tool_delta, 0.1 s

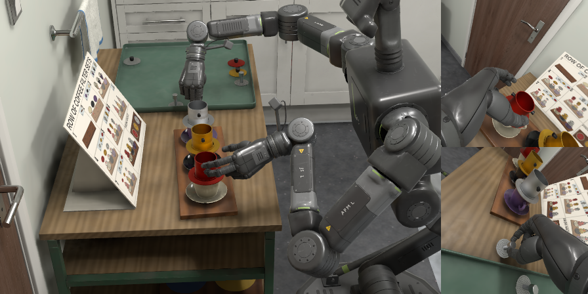R -95 1046 1818, 0 100 0, -15 0 -99, 3, tips 15 34 124, 16 61 125, 6 44 70, -10 40 62, -21 40 55. L -31 946 1364, -79 41 45, 49 0 87, 80, tips 15 1 124, 24 -94 126, 6 -95 125, -10 -40 66, -21 -39 59. Base. Camera 1099, -1 56 83, 100 2 0

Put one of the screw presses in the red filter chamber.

R507506457500500488497t502516495i502484494m500500497r500500497l500500498 L492500517500500500501t500500500i500500500m500500500r500500500l501499500 B500500500
